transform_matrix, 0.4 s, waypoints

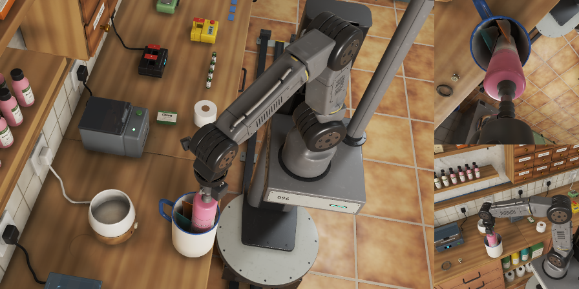R 370 -272 238, 0 0 -100, -82 58 0, 0. Camera 901 -267 1169, -59 0 -80, -12 99 9
matrix: -0.578 -0.816 -0.003 0.370 -0.816 0.578 0.001 -0.272 0.001 0.003 -1.000 0.238; gripper: 0.000

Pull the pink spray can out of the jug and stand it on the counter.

matrix: -0.578 -0.816 -0.003 0.371 -0.816 0.578 0.000 -0.273 0.002 0.003 -1.000 0.319
